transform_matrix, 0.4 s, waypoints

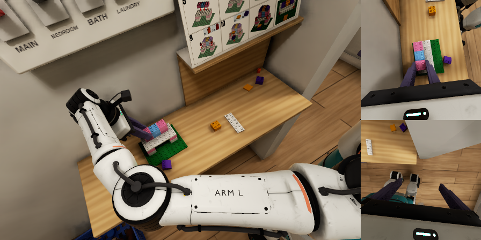R 299 -198 282, 0 0 -100, 0 -100 0, 128. L 479 510 89, 5 -38 -92, -99 -13 0, 31. Base. Camera 81 463 652, 56 -13 -82, -39 -91 -13
right matrix: 1.000 -0.002 0.002 0.299 -0.002 -1.000 -0.003 -0.198 0.002 0.003 -1.000 0.282; gripper: 0.128
left matrix: 0.121 -0.991 0.049 0.479 -0.916 -0.130 -0.380 0.510 0.383 0.001 -0.924 0.089; gripper: 0.031
base: 0.000 0.000 0.000

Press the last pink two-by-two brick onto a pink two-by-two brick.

right matrix: 1.000 -0.002 0.002 0.299 -0.002 -1.000 -0.003 -0.197 0.002 0.003 -1.000 0.282
left matrix: 0.121 -0.991 0.047 0.479 -0.917 -0.130 -0.377 0.510 0.380 0.002 -0.925 0.082; gripper: 0.000
